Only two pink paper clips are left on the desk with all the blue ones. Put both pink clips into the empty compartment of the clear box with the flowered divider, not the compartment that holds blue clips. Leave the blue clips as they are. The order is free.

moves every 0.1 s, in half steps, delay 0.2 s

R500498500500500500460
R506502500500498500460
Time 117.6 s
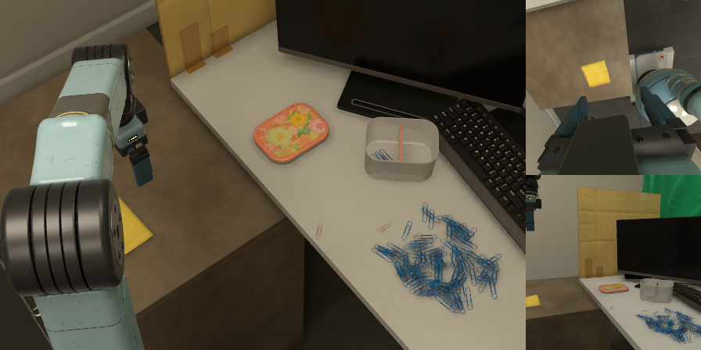C557 R429808455500600499559499420094e439699356

R516510500500496500460
R531522502500494500460
R547532504500490500460
R563544506500484500461
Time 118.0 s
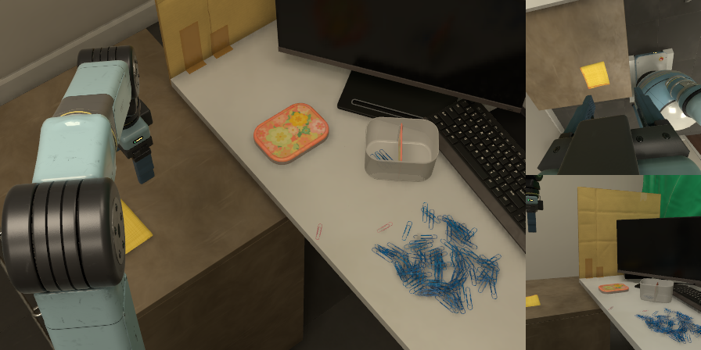C557 R432810455500600499561499421068e440699357

R577552508500480500500
R583554507500480500500
R583554505500480500500
R581556505501478498500
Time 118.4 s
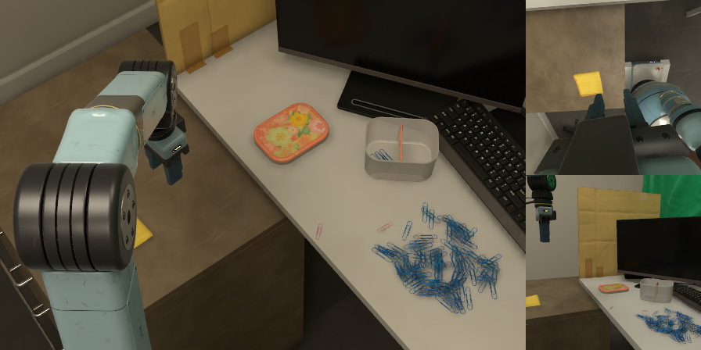C557 R446821457500600499570500429032e442700363

R583562505501478498500
R584564503500480500500
R583564505502480501500
R581562507502480499500
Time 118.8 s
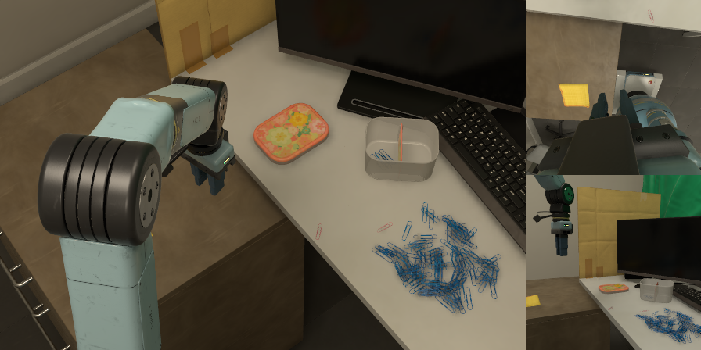C557 R464834458500600499581499441025e446703374

R581560507501478498500
R581558507500478500500
R583558507500480500500
R585560508501480498500
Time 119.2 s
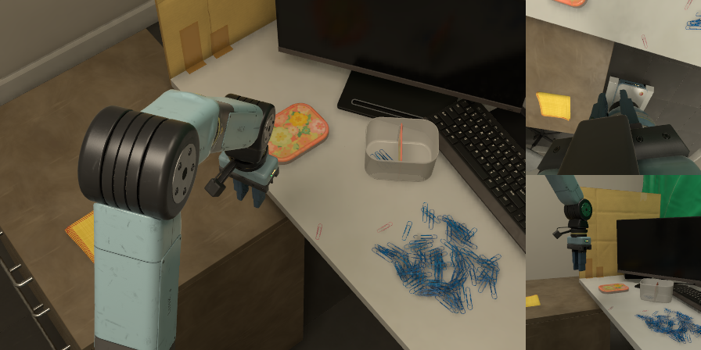C557 R482848460500600499589500454025e455708386

R583564505501480498500
R575564505500480500500
R567560505500480500500
R557552505502484499500
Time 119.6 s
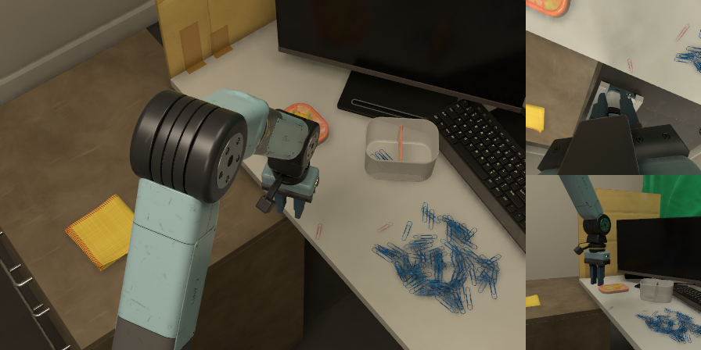C557 R500863461500600499595500468025e468716397

R545546503502488499500
R529534501
R516524500500498500500
R506512500
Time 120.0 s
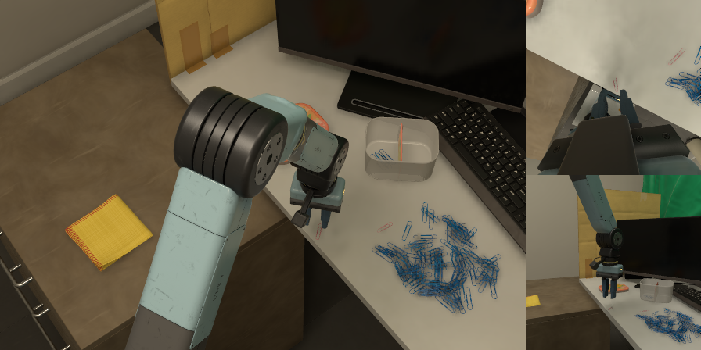C557 R511874463500600500598500479025e480725404

hold
hold
hold
hold
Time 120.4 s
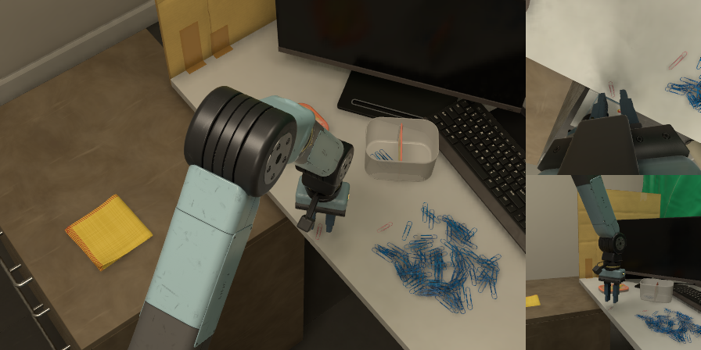C557 R513877463500600500598500479025e483727407

hold
R498494499
R498492499
hold
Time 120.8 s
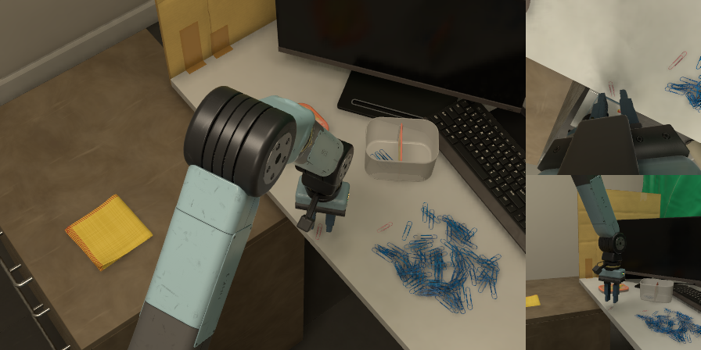C557 R513877463500600500598500479025e482727407

hold
hold
R498500499
R498504499
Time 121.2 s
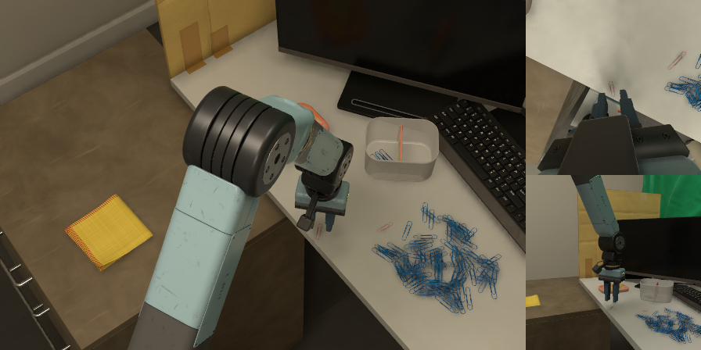C557 R513877463500600500598500479025e482727406

R498506499
R498508499
R496508499
R496508499
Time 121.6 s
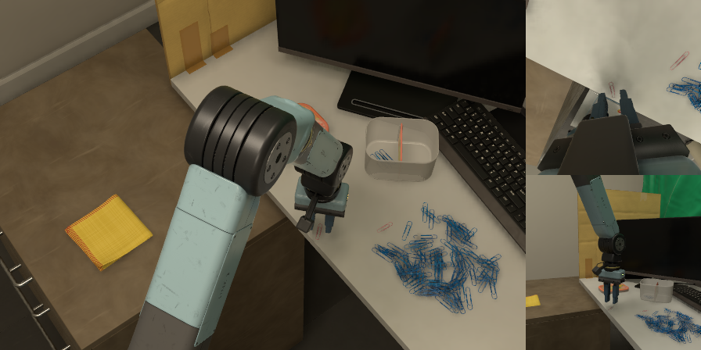C557 R512878463500600500598500479025e482728407

R498506499
R500508500
R498508499
R498508499
